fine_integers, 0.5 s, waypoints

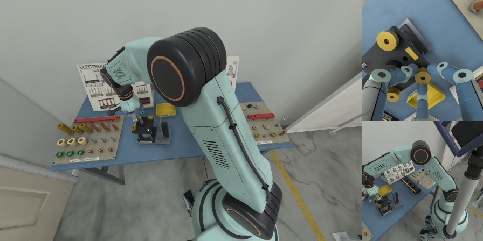R 491 237 1010, 0 0 -100, 100 -10 0, 19, tips 0 -16 146, 15 8 146, -17 9 147. Base. Head -24 54. Camera 39 180 1520, 53 -24 -81, -41 -91 0
49098,23735,101010,23254,21053,-15,1915,0,-1624,14611,1487,840,14601,-1703,932,14668,0,0,0,-4195,9485

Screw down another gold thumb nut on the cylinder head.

49094,23713,101028,28153,13851,-57,409,0,-425,14028,-46,104,13703,99,-164,13659,9,8,3,-4192,9485
